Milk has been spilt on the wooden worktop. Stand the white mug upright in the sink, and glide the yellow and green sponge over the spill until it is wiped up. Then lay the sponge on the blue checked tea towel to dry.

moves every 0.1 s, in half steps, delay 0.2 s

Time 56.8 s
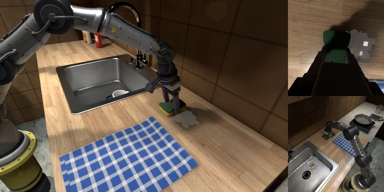C535 R528604372523596514552500415047e449516348

R518502473
R516502474
R516502474
R517502476
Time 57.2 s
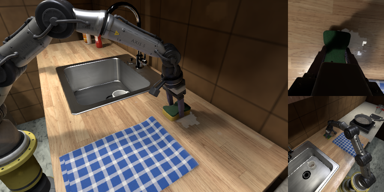C535 R531604367523596514552500415047e451517345

R516502474
R516502474
R516502474
R518502473
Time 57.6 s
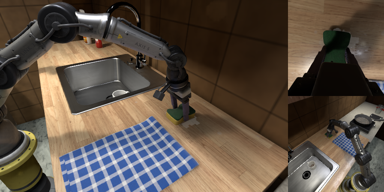C535 R534604362523596514552499415047e453519343

R518502473
R518502473
R517502472
R517502472
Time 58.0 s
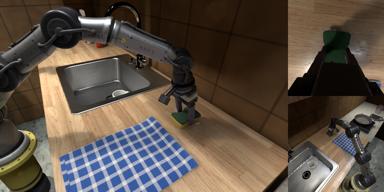C535 R538604356523596514552500415047e455521340

R518502473
R518502473
R516502474
R516502474
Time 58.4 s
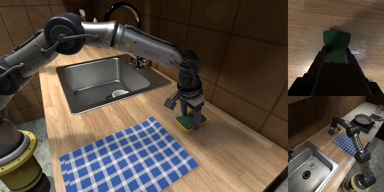C535 R541604351523596514552500415047e458524337

R516502474
R516502474
R515502475
R513502480
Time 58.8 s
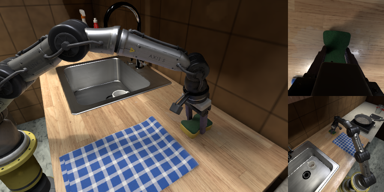C535 R545604346523596514552500415047e460527335

R512502483
R509502487
R506502490
hold
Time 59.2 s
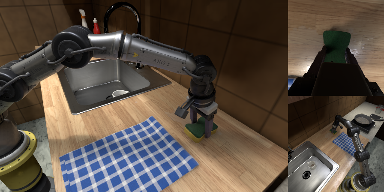C535 R547604342523596514552500415047e462530333

hold
hold
R502502499
R502502504
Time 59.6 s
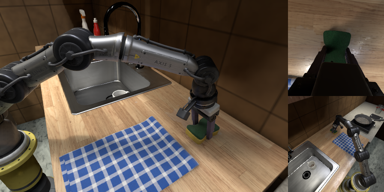C535 R548604341523596514552499415047e463530332

R503502510
R503502516
R503502521
R503504525
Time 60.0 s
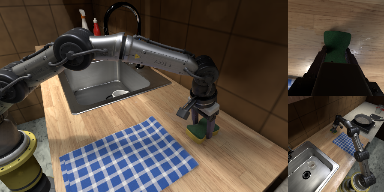C535 R548604342524596513552499414047e463531333

R501504529
R494504529
R490504529
R487504528
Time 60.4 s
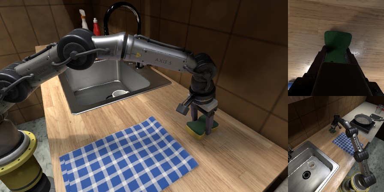C535 R549604346524596513552499414048e463531335

R487504528
R485504529
R485504528
R485504528
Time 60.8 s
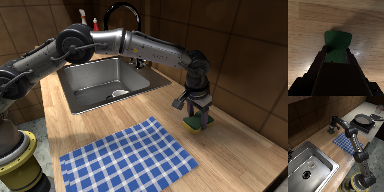C535 R546604352524596513552499415048e461529338

R485504528
R484502526
R484502526
R484504526
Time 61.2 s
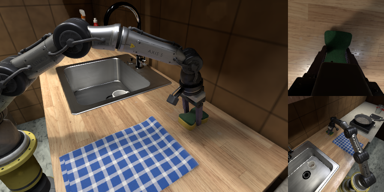C535 R543604357524596513552499414048e459526341

R485504525
R485504528
R483502528
R482502527
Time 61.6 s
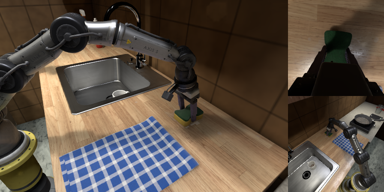C535 R540604362524596513552499414048e457524343

R484504526
R484504526
R484504526
R484502526
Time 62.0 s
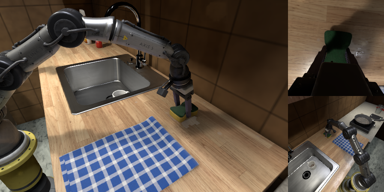C535 R537604368524596513552499414048e455522346

R485502528
R485502528
R484502526
R484502526
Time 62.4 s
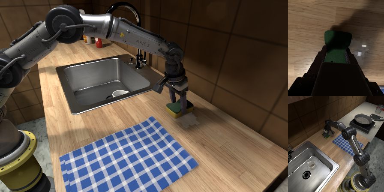C535 R534604373524596513552499415048e453520349

R484502526
R483504524
R481504525
R479504521
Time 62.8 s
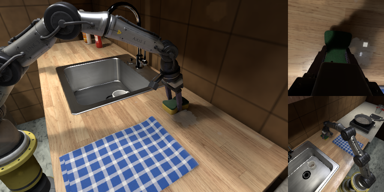C535 R531604378524596513552499414048e451519351

R476504510
R475504499
R484504486
R496504478
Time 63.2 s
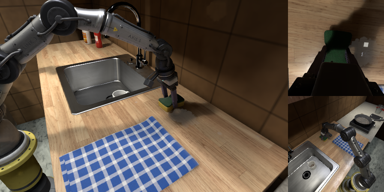C535 R526604382524596513552499415048e448517353

R505504473
R511504472
R514504473
R514502473
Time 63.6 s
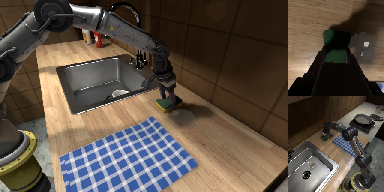C535 R525604378524596514552499415048e447515351

R517502472
R518504473
R516504474
R515504472
